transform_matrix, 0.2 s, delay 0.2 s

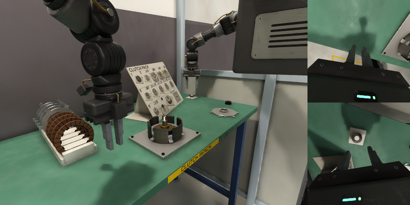R 506 -546 88, -1 0 -100, -96 -27 1, 52. L 376 279 112, 0 0 -100, -11 -99 0, 19. Base. Camera 71 524 328, 56 -78 -29, -82 -57 -4
right matrix: 0.267 -0.964 -0.007 0.506 -0.964 -0.267 0.004 -0.546 -0.005 0.005 -1.000 0.088; gripper: 0.052
left matrix: 0.994 -0.108 0.000 0.376 -0.108 -0.994 0.000 0.279 0.000 0.000 -1.000 0.112; gripper: 0.019
base: 0.000 0.000 0.000

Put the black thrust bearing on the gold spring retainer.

right matrix: 0.173 -0.985 -0.003 0.512 -0.985 -0.173 0.003 -0.566 -0.003 0.003 -1.000 0.053
left matrix: 0.994 -0.108 0.000 0.376 -0.108 -0.994 -0.001 0.279 0.000 0.001 -1.000 0.111
